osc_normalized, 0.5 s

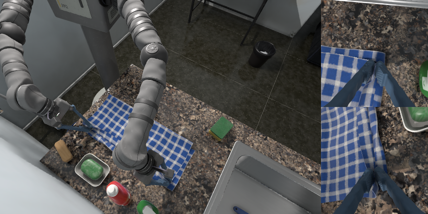R 559 291 35, -13 59 -80, 93 -20 -31, 2. L 635 675 32, 0 51 -86, 97 -20 -12, 2. Camera 744 660 774, -46 -14 -87, -36 93 4

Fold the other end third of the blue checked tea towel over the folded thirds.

[0.000, 0.000, 0.000, 0.000, 0.000, 0.000, 1.00, 0.000, 0.000, 0.000, 0.000, 0.000, 0.000, 1.00]
